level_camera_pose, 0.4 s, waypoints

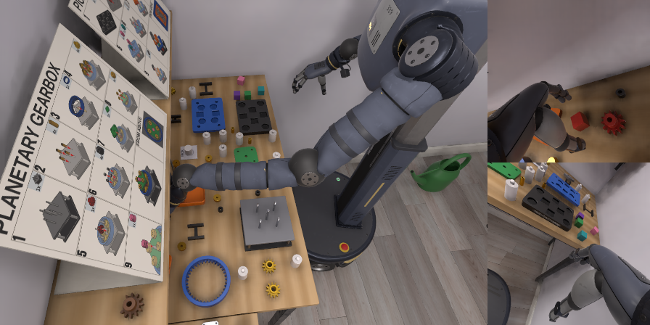R 292 856 937, 0 100 0, -100 1 9, 96, tips 15 -12 123, 21 106 124, 4 106 125, -13 107 122, -28 104 102. L -246 862 356, -12 99 -8, 83 14 54, 79, tips 15 1 124, 23 -91 126, 6 -95 125, -10 -40 66, -21 -39 60. Base. Camera 1710, 2 83 56, 100 -3 0
R573714484500600500400501509096t500500500i500500500m500500500r500500500l500500500 L438715339488599492583514554079t500500500i500500500m500500500r500500500l500500500 B500500500

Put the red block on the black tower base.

L439720339488599492584514553044t500481500i500514500m500518500 B500500499
